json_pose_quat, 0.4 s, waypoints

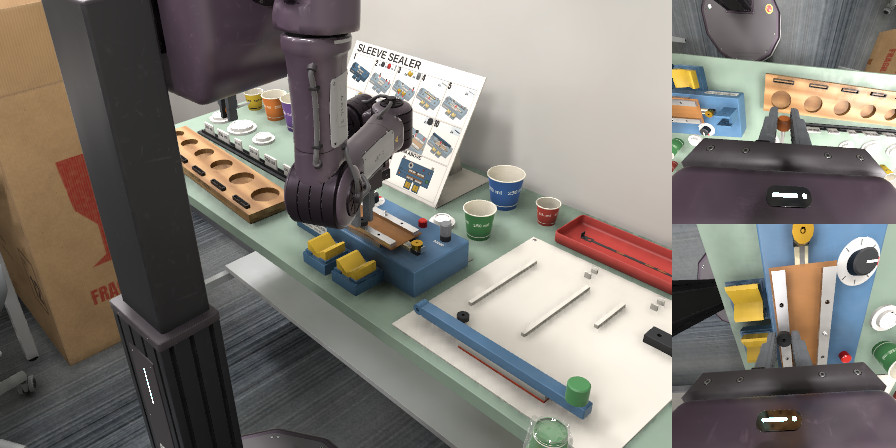R 302 -41 95, 0 0 -100, 100 -6 0, 21. L 249 295 238, 0 0 -100, 5 100 0, 17. Base. Camera -479 -870 779, 56 65 -52, 73 -68 -6
{"right": {"position": [0.302, -0.041, 0.095], "rotation": [0.000, 0.728, 0.686, -0.003], "gripper": 0.021}, "left": {"position": [0.249, 0.295, 0.238], "rotation": [0.002, -0.027, -1.000, 0.002], "gripper": 0.017}, "base": [0.000, 0.000, 0.000]}

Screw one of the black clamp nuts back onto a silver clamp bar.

{"right": {"position": [0.302, -0.041, 0.096], "rotation": [-0.001, 0.727, 0.686, -0.004], "gripper": 0.000}, "left": {"gripper": 0.000}}
